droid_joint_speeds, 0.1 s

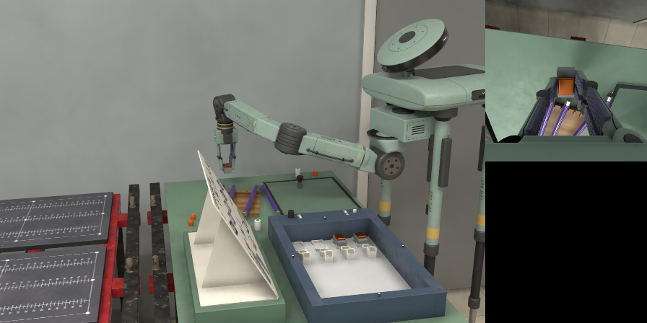R joints 9 107 87 69 75 99 20, 661 -428 902, 0 0 -100, -99 15 0, 30. Torso joints 555. Base. Camera 1518 1678 1675, -38 -87 -32, -91 41 -2

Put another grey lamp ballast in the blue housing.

[-0.60, 0.15, -0.27, 0.70, -0.18, 0.06, -0.09, 1.00, 0.000, 0.000, 0.000, 0.00]
